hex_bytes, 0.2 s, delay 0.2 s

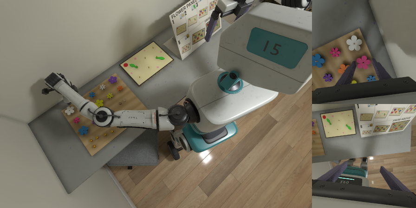R 277 557 546, 0 100 0, 90 0 43, 128. L -481 899 359, 0 100 0, -42 0 91, 64. Base. Camera 930, -2 94 35, 100 2 0

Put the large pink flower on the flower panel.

800800800800800800000800800800800800800A8D800800800
